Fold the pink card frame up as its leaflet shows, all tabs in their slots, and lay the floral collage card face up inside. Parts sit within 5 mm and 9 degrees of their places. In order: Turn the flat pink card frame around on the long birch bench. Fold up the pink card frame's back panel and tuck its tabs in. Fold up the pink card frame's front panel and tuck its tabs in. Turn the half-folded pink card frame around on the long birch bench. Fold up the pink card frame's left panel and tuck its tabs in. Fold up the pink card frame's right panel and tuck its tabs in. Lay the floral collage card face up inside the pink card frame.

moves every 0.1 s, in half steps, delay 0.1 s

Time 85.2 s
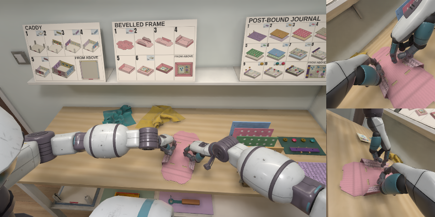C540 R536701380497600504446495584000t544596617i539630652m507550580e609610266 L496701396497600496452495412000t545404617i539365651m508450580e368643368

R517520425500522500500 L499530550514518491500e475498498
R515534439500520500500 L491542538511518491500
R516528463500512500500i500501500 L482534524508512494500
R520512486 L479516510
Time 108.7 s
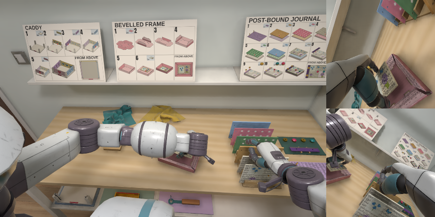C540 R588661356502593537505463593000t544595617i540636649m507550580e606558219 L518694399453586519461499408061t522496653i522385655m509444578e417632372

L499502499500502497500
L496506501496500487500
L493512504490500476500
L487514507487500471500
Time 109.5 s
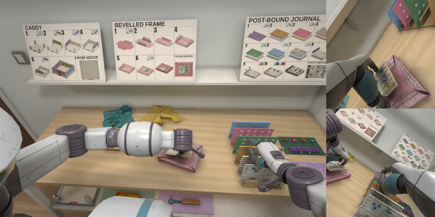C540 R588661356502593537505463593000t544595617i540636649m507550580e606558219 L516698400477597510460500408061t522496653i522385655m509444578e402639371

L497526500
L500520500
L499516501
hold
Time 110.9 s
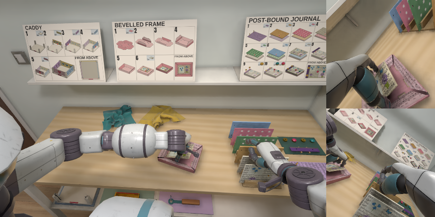C540 R588661356502593537505463593000t544595617i540636649m507550580e606558219 L516702400485599507460500408064t522498654i521383655m509444578e397643370

L497470500t500501500i500499500e499484510
L493442499t500505500i500495500m500501503e493472516
L484416496501500499500t500507500i500494500m500501507e483464520
L462408488508502491500m500499509e447472518
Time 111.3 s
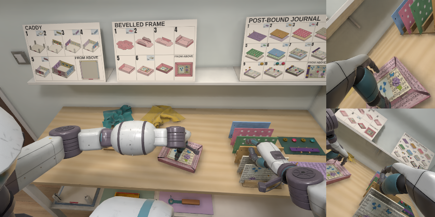C540 R588661356502593537505463593000t544595617i540636649m507550580e606558219 L515692400485599507460501408070t522503654i521379655m509445580e395637373

L435420478517504483500t499504500m500500508e405488509
L413432475522504477500m500500507e381496499
L408436472524504476500m500501505e375496491
L406444470524504478500m500500504e375496482
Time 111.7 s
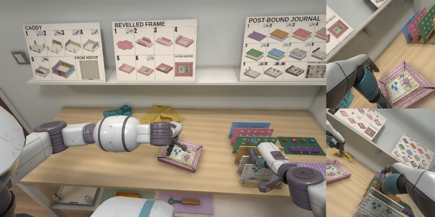C540 R588661356502593537505463593000t544595617i540636649m507550580e605558219 L502676397498598520459517410076t521508654i521378655m509445590e373635373

L408444472524504478500e377496475
L409444473524504478500e375494468
L415450473521504478500e383494462
L445468483513504487500
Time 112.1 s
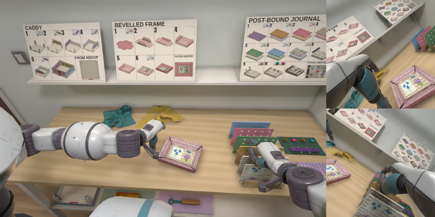C540 R588661356502593537505463593000t544595617i540636649m507550580e605558219 L486665392512593534461536416076t521508653i521378655m509445593e354635369

L479488493
L499500501500500500500
L504502501
hold
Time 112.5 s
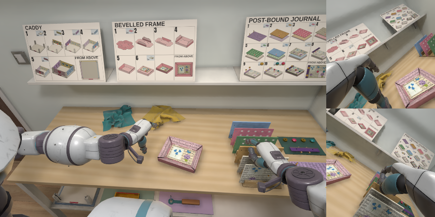C540 R588661356502593537505463593000t544595617i540636649m507550580e606558219 L479661390519590539462543419076t521508653i521378655m509445593e344634366

L500500500
hold
hold
hold
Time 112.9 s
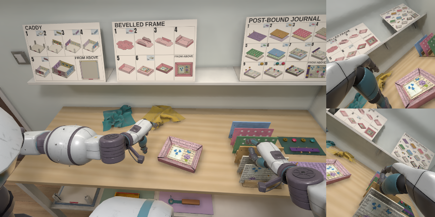C540 R588661356502593537505463593000t544595617i540636649m507550580e605558219 L479661390519590539462543418076t521508653i521378655m509445593e344634366

hold
hold
hold
hold
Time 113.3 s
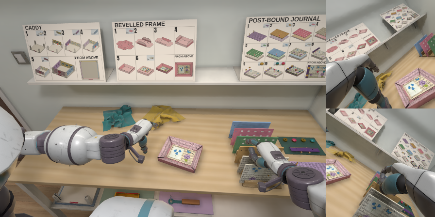C540 R588661356502593537505463593000t544595617i540636649m507550580e606558219 L479661390519590539462543418076t521508653i521378655m509445593e344634366

hold
hold
hold
hold
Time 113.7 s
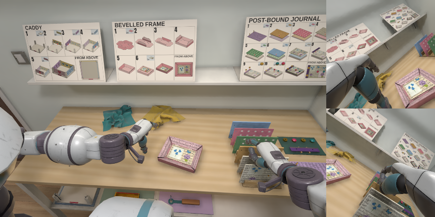C540 R588661356502593537505463593000t544595617i540636649m507550580e606558219 L479661390519590539462543418076t521508653i521378655m509445593e344634366

hold
hold
hold
hold
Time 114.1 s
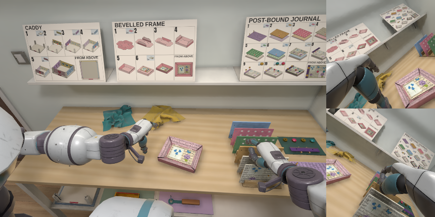C540 R588661356502593537505463593000t544595617i540636649m507550580e606558219 L479661390519590539462543418076t521508653i521378655m509445593e344634366

done
